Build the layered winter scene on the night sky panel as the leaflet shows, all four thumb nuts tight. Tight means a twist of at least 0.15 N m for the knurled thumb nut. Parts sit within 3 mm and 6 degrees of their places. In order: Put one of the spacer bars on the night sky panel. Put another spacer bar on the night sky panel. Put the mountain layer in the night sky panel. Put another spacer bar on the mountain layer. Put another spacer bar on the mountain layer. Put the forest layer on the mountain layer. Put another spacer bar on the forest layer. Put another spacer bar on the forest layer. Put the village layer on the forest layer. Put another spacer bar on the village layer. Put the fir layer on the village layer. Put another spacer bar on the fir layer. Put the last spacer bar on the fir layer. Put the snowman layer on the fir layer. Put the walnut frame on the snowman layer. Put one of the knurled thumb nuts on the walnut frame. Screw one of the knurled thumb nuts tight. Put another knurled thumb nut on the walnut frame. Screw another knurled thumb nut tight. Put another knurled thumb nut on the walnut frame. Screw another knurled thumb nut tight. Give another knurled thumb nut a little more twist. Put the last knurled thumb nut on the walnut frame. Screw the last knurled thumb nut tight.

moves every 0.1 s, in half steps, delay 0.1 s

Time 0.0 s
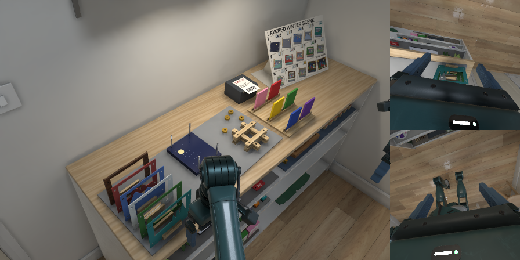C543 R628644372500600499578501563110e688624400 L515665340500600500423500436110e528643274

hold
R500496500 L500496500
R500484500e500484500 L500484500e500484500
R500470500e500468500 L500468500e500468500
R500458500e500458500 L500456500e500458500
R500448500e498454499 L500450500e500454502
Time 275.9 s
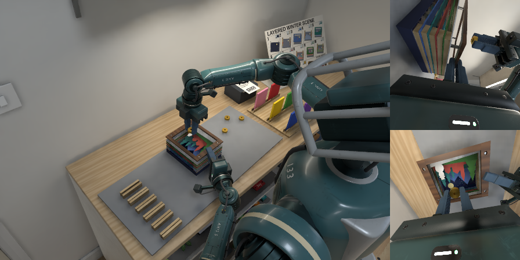C543 R502688447499600500571501429023e576626459 L518698436472500596500400500005e510709312

L500500498500500500505
R500500500500502500500 L500498498
hold
hold
hold
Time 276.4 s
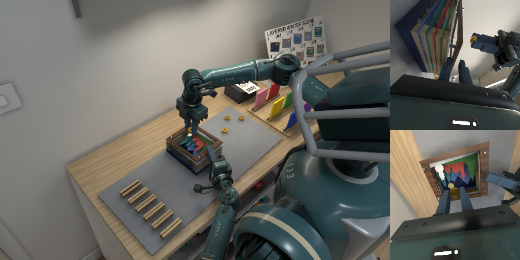C543 R502688447499600500570501429023e576626459 L518698435472500596500400499014e510709312

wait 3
L501500498
L505500495
L508500492
L510500491
L512500489
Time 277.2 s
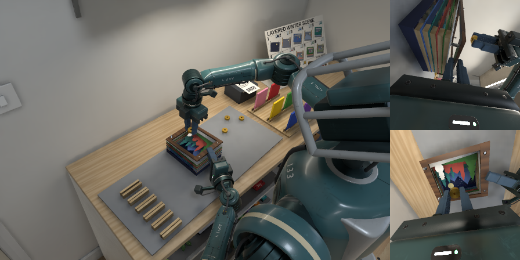C543 R502688447499600500570501429023e576626459 L519698434472500596500400500010e511709311

L512500489
L512500489
L510500489
L506500492
L505500495
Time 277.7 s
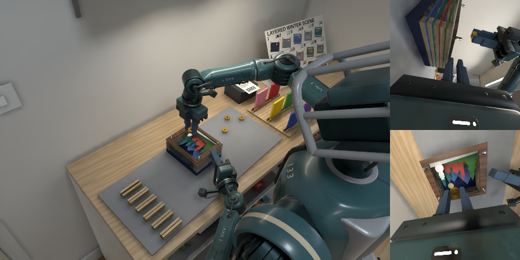C543 R502688447499600500570501429023e576626459 L522698431472500596500400500010e513710309

hold
hold
hold
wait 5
L500496500498500500503
L499492502498500499491
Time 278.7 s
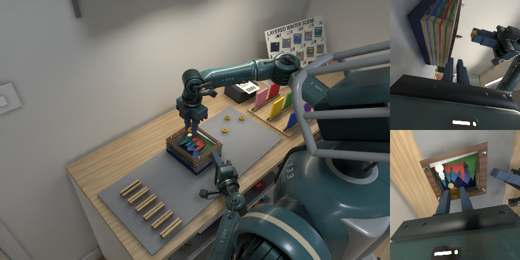C543 R502688447499600500570501429023e576626459 L523698431472500596500400500010e513710308

L497490503496500499500
L497488505494500500500
L494492510
L493498514496500499500
L492502516496500499500
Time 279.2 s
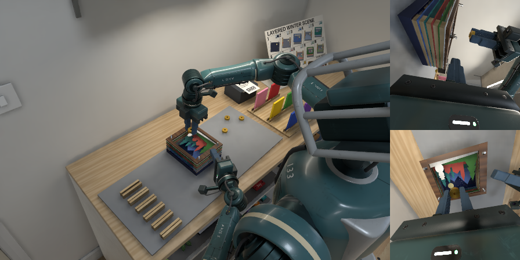C543 R502688447499600500570501429023e576626459 L522696432472504596499400504000e510709311

L491502515496502499500
L491504513498502499500
L492508510498500499500
L498508507
L499506502
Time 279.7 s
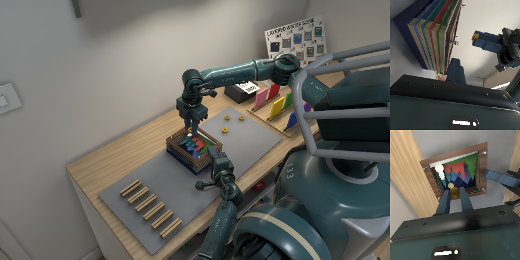C543 R502688447499600500570501429023e576626459 L519697436472507596498400507000e508708314

L500504500
hold
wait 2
L500502500
L500506500
L500508500
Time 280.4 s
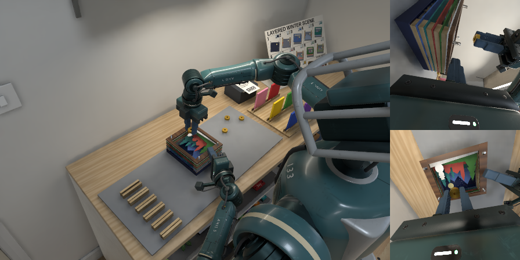C543 R502688447499600500570501429023e576626459 L519698436473507596498400507000e508708314

L500510500
L500510500
L500514500
hold
hold
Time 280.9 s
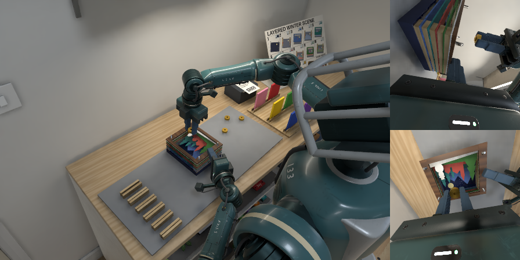C543 R502687447499600500570501429023e576626459 L520699436473506596498400506000e509708314

hold
L500512500
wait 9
R500500498500494500500
R501500496500486500500
R502502493500478500500
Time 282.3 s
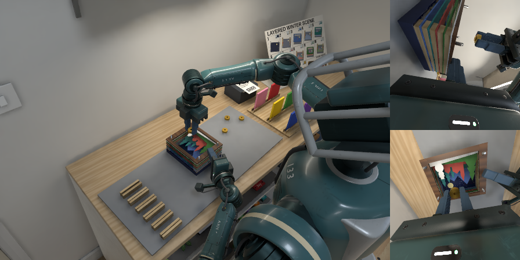C543 R502687447499600500572501431023e576626459 L520699436472506596498400505000e509708314

R504504491500474500500e502494501
R503504489500472500500
R503502489500470500500
R503504489500468500500
R503502489500468500500 L500514500
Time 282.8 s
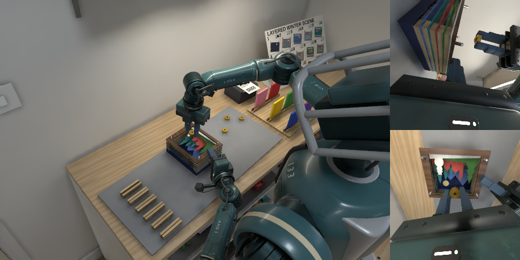C543 R503688444499600500588501453023e577626459 L520699436472506596498400505000e510708313

R505502488498468500500
R505504488498470500500
R503504489500470500500 L500512500
R501502489500470500500
R503502489500468500500 L500514500
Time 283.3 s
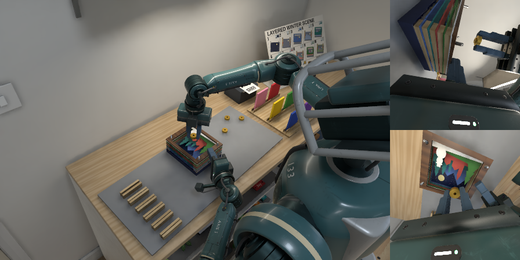C543 R504689441499600499598501481023e577627460 L520699436472506596498400505000e510708313

R503504489500468500500
R504504491500468500500 L500512500
R503502489500468498500
R503502489500470498500
R503504489500470500500
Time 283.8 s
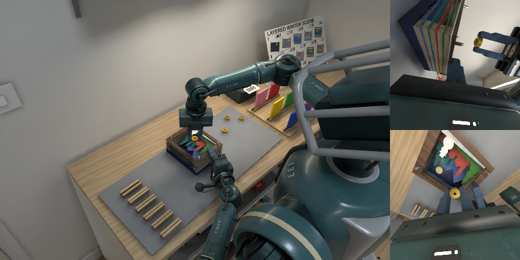C543 R506689438499600499599501512023e577627460 L520699436472506596498400505000e510708313

R506504490500468500500
R506504490500470500500
R503504489500470500500
R503504489500468500500
R503502489500468500500
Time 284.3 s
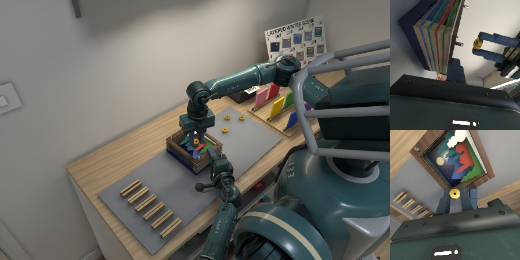C543 R507690435499600499591501541023e577628460 L520699436472506596498400505000e510708313

R503502489500470500500
R503502489500470500500
R503504489500468500500
R503504489500468500500
R503502489500470500500
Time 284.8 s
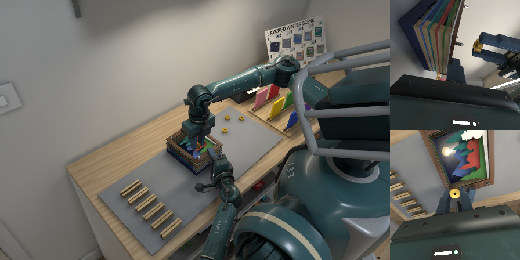C543 R508691431500600499575501566023e577629460 L520699436472506596498400505000e510708313

R504502491500470500500
R504504491500468498500e500496498
R503504489500468498500
R501502489500470500500
R503504489500470500500
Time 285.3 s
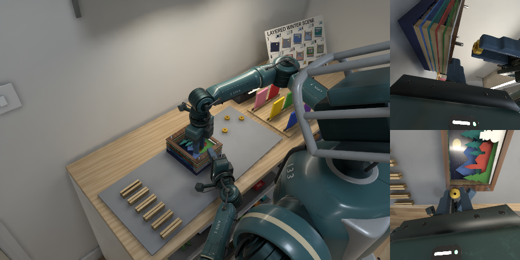C543 R509692428501600499552500586023e577629460 L520699436472506596498400505000e510708314

R503510489498472500500
R502514493498478500500
R503516497500484500500
R501514498
R500510498
